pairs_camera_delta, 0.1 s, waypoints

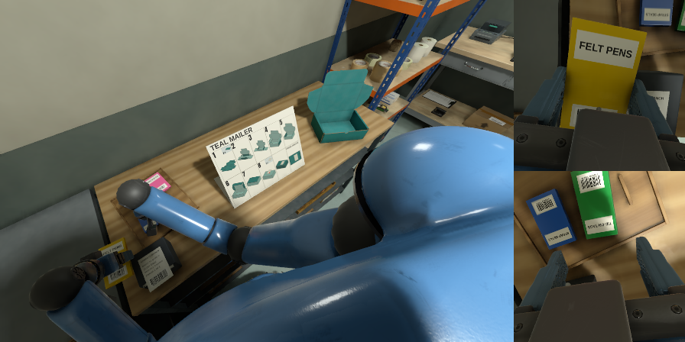R -348 143 690, -16 38 91, 86 -41 32, 82. L -436 282 584, -21 24 95, 86 -42 30, 73. Base. Camera 768, 0 -59 -81

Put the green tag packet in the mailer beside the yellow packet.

R: position x=-20 y=-5 z=+56 grip=-10 | L: position x=+1 y=+0 z=-1 grip=-10 | base forward=+0 left=+0 turn_left=+0.0
